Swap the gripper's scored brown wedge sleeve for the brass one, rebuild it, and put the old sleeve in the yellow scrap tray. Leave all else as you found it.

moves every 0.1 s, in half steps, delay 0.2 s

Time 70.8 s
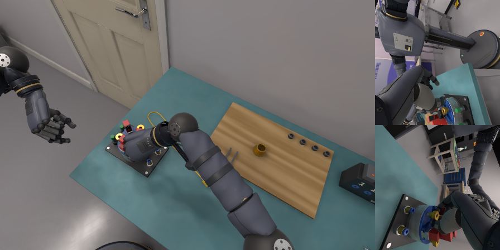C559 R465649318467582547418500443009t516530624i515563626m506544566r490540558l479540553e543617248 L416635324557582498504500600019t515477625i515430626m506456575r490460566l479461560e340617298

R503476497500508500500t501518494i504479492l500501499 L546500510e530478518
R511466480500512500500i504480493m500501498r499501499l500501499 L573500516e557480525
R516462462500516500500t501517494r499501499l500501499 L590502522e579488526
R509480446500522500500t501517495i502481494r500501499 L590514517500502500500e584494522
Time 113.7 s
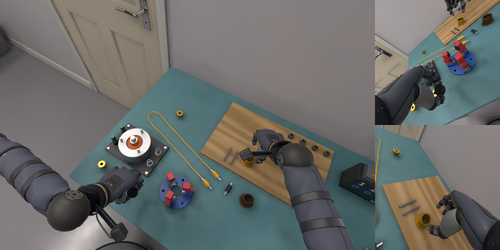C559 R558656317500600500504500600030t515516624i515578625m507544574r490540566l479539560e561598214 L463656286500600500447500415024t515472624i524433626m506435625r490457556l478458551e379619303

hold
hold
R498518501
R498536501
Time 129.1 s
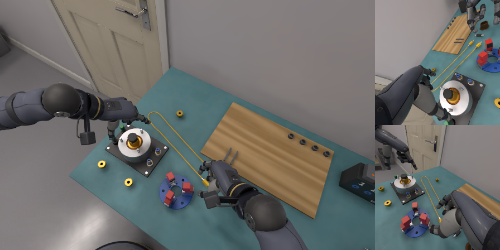C559 R513643290453588502503500600027t515518624i515576625m506544574r490540566l478539559e562597189 L460639329501600502412502453072t515512623i515394624m506457577r490460566l479461559e359607306

R496520500t500505500i500495500 L521506484490500493500t500482502i499512502
R492536501i500495500 L542514466480500489500t500484501i500512501
R491540500 L567522449468500486500t500488500i500513500
R492536501t501508499i501492499m500500498r500500499l501500499 L584528437459500481500t500488500i500511500
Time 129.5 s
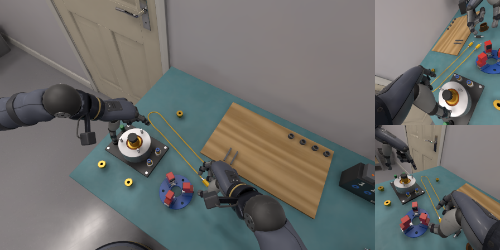C559 R513646290453589502503500600022t515521624i515573625m506544574r490540566l478539559e562597190 L463640327505600497412503453054t515499625i515403625m506456575r490460566l479461559e362610306

R494522501t500502500i500497500m499500500r500500501l501500500 L590532430457502477500t500485500i500512500e557548490
Rt500509498i501491498m500500499r500500499l500500499 L584534433461502480500t500487500i500512500e553550486
Rt500497500i500503500m500500501r500500501l500500501 L558538448472500486500t500491500i500512500e537544486
L532540469485498491500t501499500i501504500m500500499
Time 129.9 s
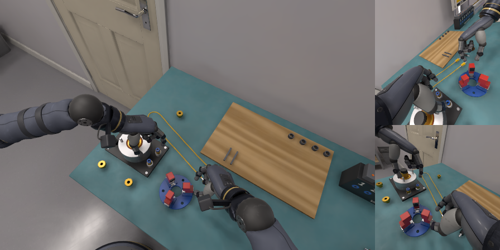C559 R511652290453588501503500600014t515526624i515567625m506543573r490540566l479539559e562598191 L481646312518593468412501453030t515483625i515419625m506456575r490460566l479461559e374619304

Rt500495501i499505501 L511526486t501488497i501514497m500500497r500499498l500500499
L502510495t500499500i500503500m501500500r500500501l500500501
Lt501488497i501513497m500500499r500500499l501500499
Lt499504501i499497501m500500502r500500501l501500501
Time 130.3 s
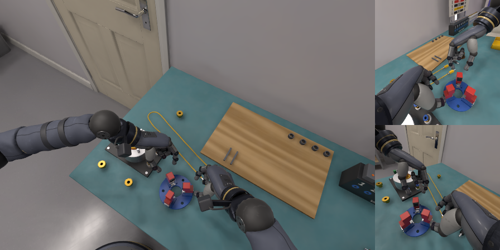C559 R511652290453588502503500600018t515524624i515570625m506543574r490540566l479539560e562598191 L488652305523588459412500453013t516473623i516432624m506457573r490460565l478461559e377624302

R499504498 L500504500
R496520500t500506499i500495499r500500499l500500499 L503520497t500501501i500499501m500500501l500501500
R492538501500498500500t500502500i500498500 L505538491t500501501i500500501l500501500
R487546501t500506499i501494499m500500499 L505546487500498500500l500500501
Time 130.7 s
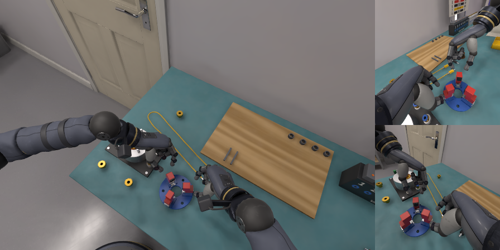C559 R511653290453588502503500600018t515524624i515570625m506543574r490540566l479539560e562598192 L488653305523588459412501453016t515474624i515431625m506457574r490460566l479461560e377625301

R485544500500498500500t500498501i500502501m500500501 L507544486t500502500l500499500
R485538500i500501501m500500501r500500501l500500501 L507538486
R487532501 L506532489
R493518499t500499500 L504518494
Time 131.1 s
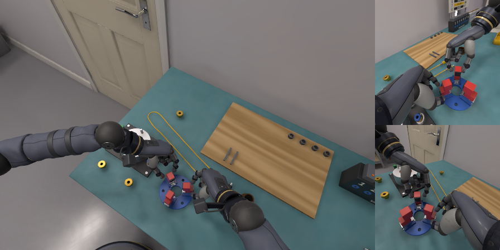C559 R508663290453588501502500600013t515527624i515567625m506543574r490540566l479539559e562600195 L489663302523588459412500452015t515475624i515432626m506457574r490460566l478461560e378630299

hold
hold
R500500500
Rt500505500i500494500 Lt500496500i500506499
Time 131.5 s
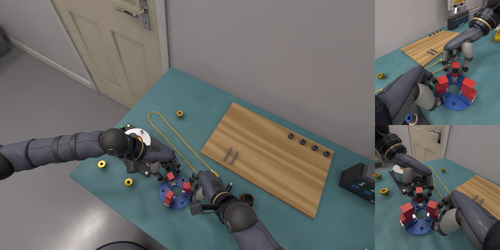C559 R507666290453588501502500600015t515525624i515568626m506543574r490540566l478539560e562601196 L490666301523588459412501452016t515475624i515432626m506457574r490460566l478461559e378632299

L498500501t500495500i500507499
Rt500505500i500493500 Lt500495500i500506500
Rt500504500i501493500 Lt500496500i500504500
Rt500505500i501493500 Lt500496500i501504500
Rt500506498i501492497r500500499l501500499 Lt500501500i501505500
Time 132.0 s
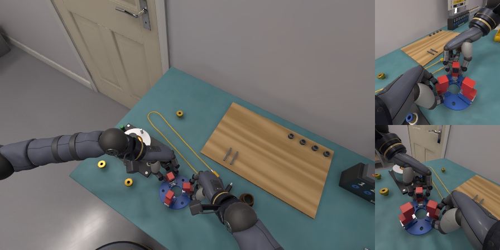C559 R507666290453588501502500600007t515530625i516562626m506543574r490540566l478539560e562601196 L490666301523588459412501452008t515471624i515438626m506457574r490460566l478461559e378632299

Rt502518494i503482492m500500497r500500497l501500497 Lt501490497i502511497m500500499r500500499
Rt503527489i505473487 Lt502478492i503521491m500500497r500500497l500500497
Rt502518494i503480492m500500497r500500497l501500497 Lt503469487i505529485l501500497
R502498499t501513496i502485495m500500497r500500497 L498500501m500500497r500500497
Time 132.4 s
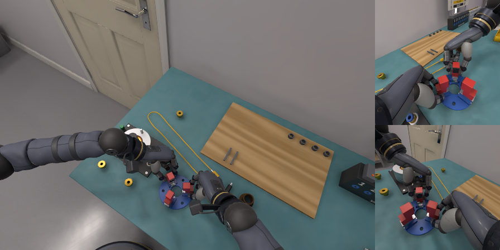C559 R507666291453588501502500600005t515532624i516560626m506543573r490540564l479539558e562601196 L490666301523588459412501452006t515469624i516441626m506457574r490460566l478460559e378632299

Rt502516494i503482493m500500497r500500497l500500498 L497500503m500500497r500500497l501499498
Rt502519493i504479491m500500497r500500497l500500498 Lm500500497l501499498
Rt502522492i504476490m500500497r500500497l500500498 L498498501m500500497r500500497l500500498
R502498499t502525490i505473487m500500497r500501497l500501498 Lm500500497l500500498
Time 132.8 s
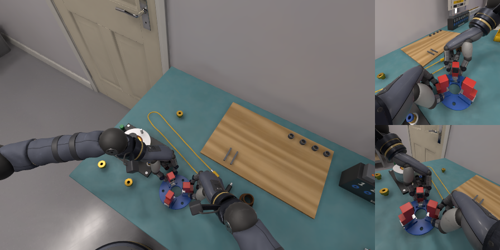C559 R507666291453588501502500600005t515532624i516560626m506544569r490540561l479539555e562601196 L490666301523588459412501452005t516468624i516440626m507456569r490460562l479460555e378632299

Rt501528488i503471485m500500497l500501498 Lm500500497r500499497l500500498
Rt502529487i504469484m500500497l500501498
Rr499501499 Lm500500497r500499498l500499498
R502492499m500501498l500501499 L498492501
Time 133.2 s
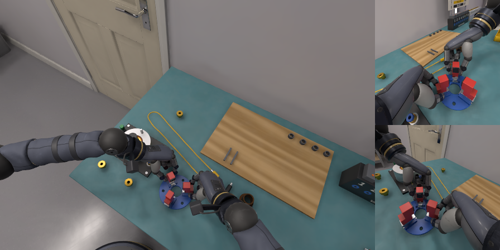C559 R507666291453588501502500600005t515532624i516560626m506544565r491540558l479540552e562601196 L490666301523588459412501452005t516468624i517440626m507456566r490459558l479460553e378632299

R504482500498500501500 L499482503497500503500
R504466500r500501499 L499464503m500499499r500499499l500499499
R502450499498500501500 L498448501
R497436503 L492436506
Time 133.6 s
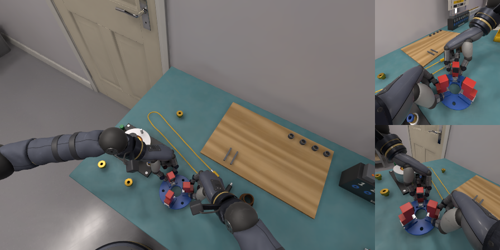C559 R507664291453588500502501600005t515532624i516560626m506545563r490541557l478541551e562600195 L490664302522588458412499452005t516468624i517440626m507456563r490459557l478459551e378630299

R488428512 L484428514e490458517
R476426526 L473424527
R463426540 L459424542
R452434549499502498500e499490568 L449432553
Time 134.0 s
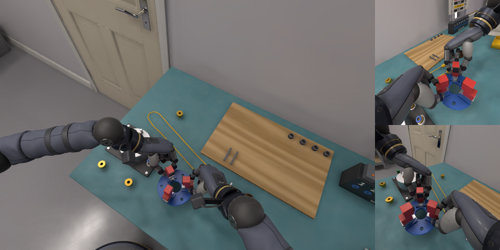C559 R506651292452588500502501600005t515532624i516560626m506545563r490542556l478542551e562599197 L488651303522588458412499452005t516467624i517440626m507455563r490458556l478458551e377623302

R444444557e493488584 L439444560
R438462562e487494591 L434460564500502500500
R435478566e481496596 L432478569
R434490568500502500500 L431488572
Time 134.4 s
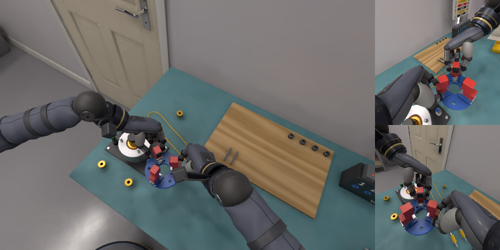C559 R495639304453588500502501600005t515532624i516560626m506545563r490542556l478542551e561597214 L477639315522588458412499452005t516467624i517440626m507455563r490458556l478458551e369617304

R434494568 L428492571
R435496566 L429494568500502500500
R438496562500502500500 L435494566
R452502549 L448502551
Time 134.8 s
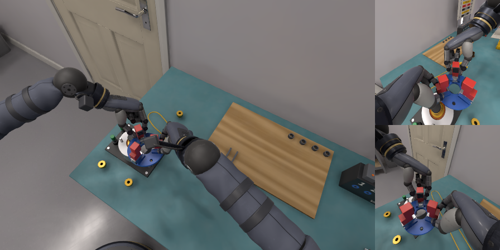C559 R481637319453588500503501600005t515532624i516560626m506545563r490542556l478542551e554598234 L463637330522588458412499453005t516467624i517440626m507455563r490458556l478458551e362617304

R472512530 L468512531
R488516512 L484514514
hold
L498496501
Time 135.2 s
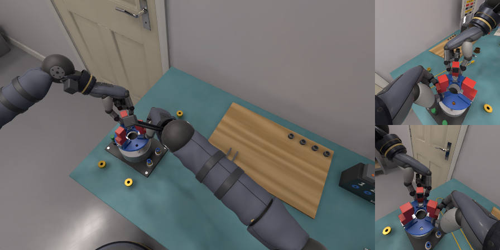C559 R472640328453588500503501600005t515532624i516560626m506545563r490542556l478542551e549599244 L454640339522588458412499453005t516467624i517440626m507455563r490458556l478458551e360617304

R502496499
hold
R502498499e500494500 L496498500
R501502497500498500500e500494500 L496500500500498500500
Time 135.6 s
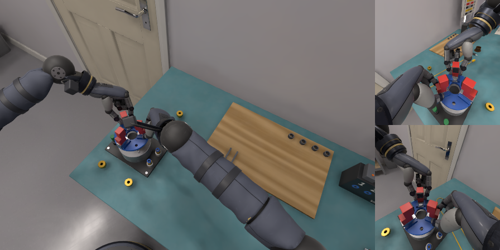C559 R471640328452588501503501600005t515532624i516560626m506545563r490542556l478542551e549600244 L454640339522588458412499453005t516467624i517440626m507455563r490458556l478458551e360617304

R499504498 L495504498
R500506500 L496506500
R502506499 L498506501
R504508498 L498506501
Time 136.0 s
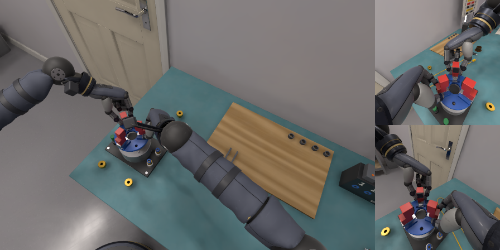C559 R471642328452588500502501600005t515532624i516560626m506545563r490542556l478542551e549600244 L454642339522588458412499452005t516467624i517440626m507455563r490458556l478458551e359618303

R504508498 L497506499
R502506499 L497506499
R502506499 L497506499
R502508499 L498506501
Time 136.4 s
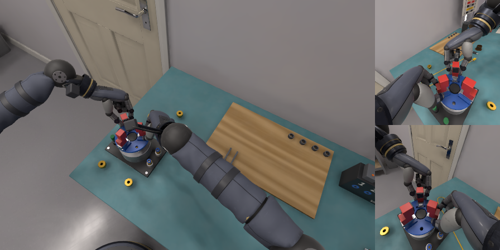C559 R471644328452588500502501600005t515532624i516560626m506545563r490542556l478542551e549601244 L454644339522588458412499452005t516467624i517439626m507455563r490458556l478458551e359620303

R502508499 L498506501
R504506498 L497506499
R502508499 L497506499
R502508499 L498506501
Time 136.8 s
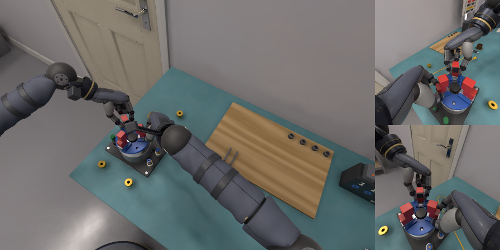C559 R471646328452588500502501600005t515532624i516560626m506545563r490542556l478542551e549602244 L454646339522588458412499452005t516467624i517440626m507455563r490458556l478458551e359621302

R502506499 L498506501
R502506499 L498506501
R502508499 L497506499
R502508499 L497506499
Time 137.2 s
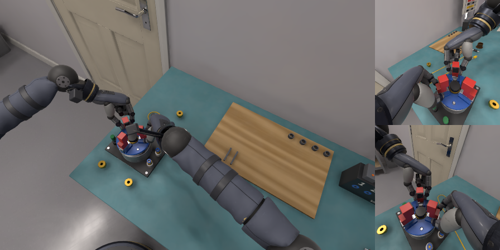C559 R471648328452588500502501600005t515532624i516560626m506545563r490542556l478542551e548603244 L454649339522588458412499452005t516467624i517440626m507455563r490458556l478458551e359622302

R502506499 L497506499e496496502
R501506497501500497500 L497506499502500499500
R501504497 L499504498
R499500498502500499500 L500498496
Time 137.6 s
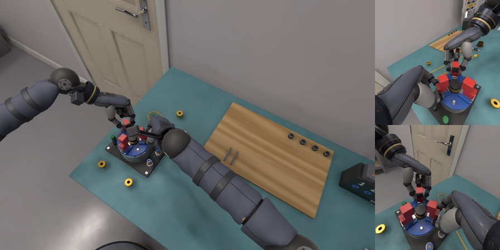C559 R471651328452588500502501600005t515532624i516560626m506545563r490542556l478542551e548604244 L454651339522588458412500452005t516467624i516439626m507455563r490458556l478458551e358622302

R495498498 L501498493
R493498499 L505498491
R491498500t503526490i505472487r500501499 L504498489500500500500
Rt504529488i506470485
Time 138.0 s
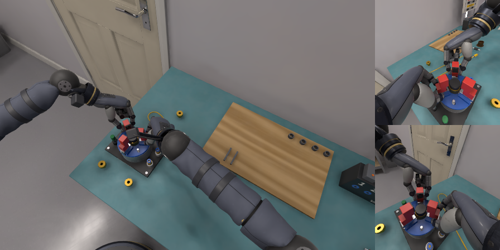C559 R471651328453588501502500600005t514532624i516560626m506545563r490542556l478542551e548604244 L454651339523588459412500452005t516467624i516440626m507455563r490458556l478458551e357622302

hold
L505500491
hold
Rt504528489i506472486 Lt503474489i505528486r499499500
Rt503516494i503484493m500499503r500500503l500500501 Lt502485495i503516493m500501504r500501502l501502502
Rt501499499i500502498m500499507r500499504l501497504 Lt501502499i500498498r500502506l501502506
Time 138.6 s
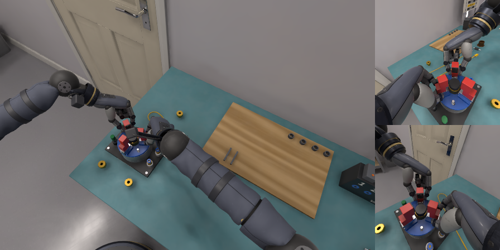C559 R471651328454589501503500600005t514532624i516559626m506545563r490543556l478542551e548604244 L454651339523589460413500451005t515467624i516439626m507455563r490458556l478458551e357622302

Rt501491501i500512500r500498508l501498507 Lt500510501i499490500m500501509r500502508
Rt501490501i499513501m500500504r500499504 Lt500511501i498488500m500500505r500501507l500501503
Rt500491501i499510501m500500502l500500504 Lt500509501i499491501r500500504l500500502
Rt500497500i500503500m500500502r500500502 L500498500t500503500i500497500m499500502l500500502
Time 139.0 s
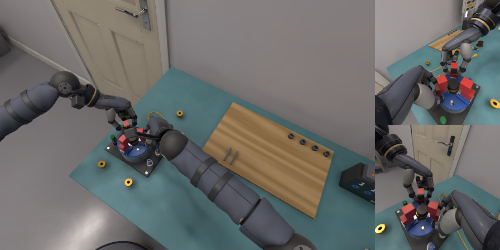C559 R470651328453588501502500600017t515524624i515569625m507544570r490541563l479539557e548604245 L454651338523588459412500452017t515475624i515431625m507457571r490460564l479460556e357623302

R503494501i500499500m500500502r500499503 L499494503
R506482499t500501500i500499500m500500502 L496484506i500501500m500500502l500500501
R514462498m500500502e508474492 L493468510m500500502l500500501
R523446503500502500500m500500502 L492450512
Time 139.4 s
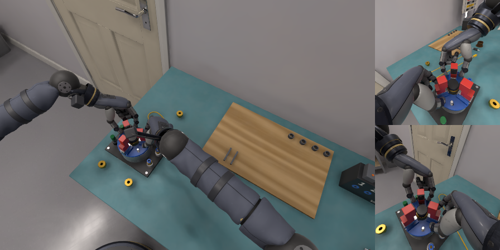C559 R470650328453588501502500600021t515521625i515572626m507544572r490540565l479539559e548604244 L454650338523588459412500452021t515478624i515428625m506457573r490460566l478460558e357622302

R532436514499504498500 L488432516503502501500
R543450534498510496500 L483432505513514505500l501501501
R553494566498520495500 L475454472533536512500
R557534591499526494500 L469478444552552514500
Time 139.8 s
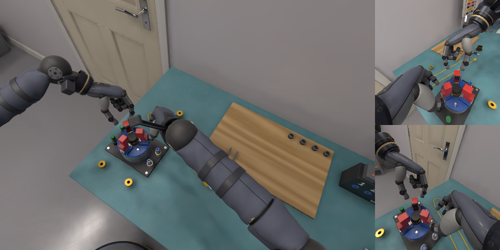C559 R478638332454589503506500600021t515522625i515572626m507543574r490540566l479539559e549598243 L451637341520590462410501456021t515478624i515428625m506457574r490460566l479461559e358615304

R557550600499528494500e465514546 L464494433563556510500e443488490
R557552600499530494500e460512548 L460500428564558502500
R555554596499530492500e454516549 L459504426564560501500
R546558580501524493500e452522549 L459514426563558499500
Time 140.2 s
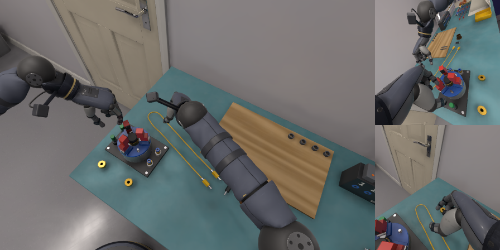C559 R491647353459591510526501597021t515522625i515572626m507543574r490540566l479539559e542600253 L443635329506600501400506496021t515478624i515428625m506457574r490460566l479461560e346613302

R528560549502514495500 L460538428560558493500
R512552519501506497500 L461566436554554489500
R502528504 L467590449543544488500
L478596464528530490500
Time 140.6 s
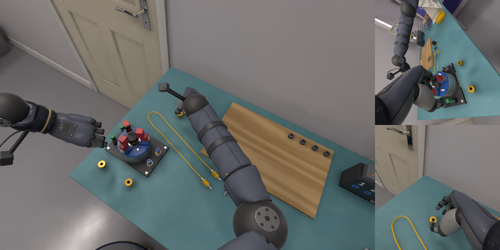C559 R498659364463592514537501593021t515522625i515572626m507543574r490540566l479539559e535605259 L435642315519589541408502540021t515478624i515428625m506457574r490460566l479461560e329618293

L489580481513516494500
L496552495504506498500
L500526500
L500506500500500500500
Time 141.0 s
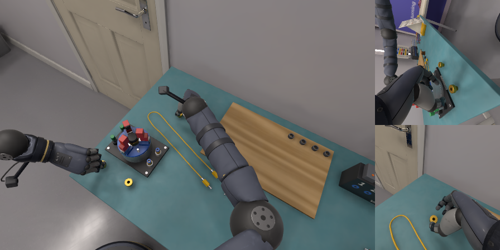C559 R497659364464592514537500593021t515522625i515572626m507543574r490540566l479539559e535605259 L432659311530582549415500553021t515478624i515428625m506457574r490460566l479461560e322626284

hold
hold
hold
R501518502
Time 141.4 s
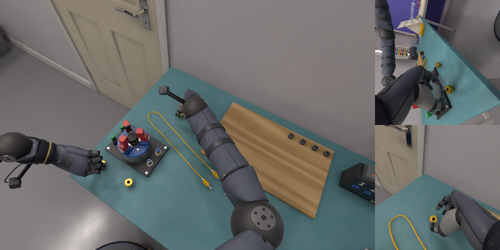C559 R497659364464592514537500593021t515522625i515572626m507543574r490540566l479539559e535605259 L432660311530582549415500553021t515478624i515428625m506457574r490460566l479461560e322626284

R501534502
R501540502
R501534502
R500520500
